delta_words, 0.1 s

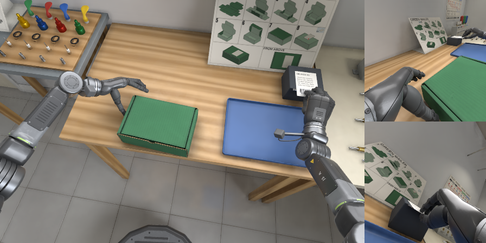R 430 646 437, 25 54 81, 15 -84 51, 0, tips 15 37 124, 21 52 126, 4 53 126, -12 50 122, -27 51 110. L -181 676 435, 50 83 -23, -60 14 -79, 96, tips 15 12 123, 21 -105 125, 4 -107 126, -13 -107 122, -28 -104 103. Base. Camera 1528, -1 89 46, 100 1 0

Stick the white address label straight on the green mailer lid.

R down 1 tipaway 0 close 1t502521491i499488494m501493496r500497499l500498500 L right 0 tipaway 0 close 1t500501501i500499499m500500500r500500500l500499499 B500500500
